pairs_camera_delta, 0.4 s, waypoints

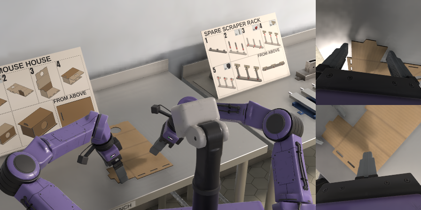R -11 155 1791, -54 67 50, 15 -51 84, 0. L -138 215 1733, 25 73 63, -52 -45 72, 94. Base. Camera 1916, 0 -85 -53

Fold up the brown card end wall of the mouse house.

R: position x=+0 y=+0 z=+0 | L: position x=+1 y=+6 z=+5 rotation rx=+0.1 ry=+0.0 rz=+0.0 | base forward=+0 left=+0 turn_left=+0.0
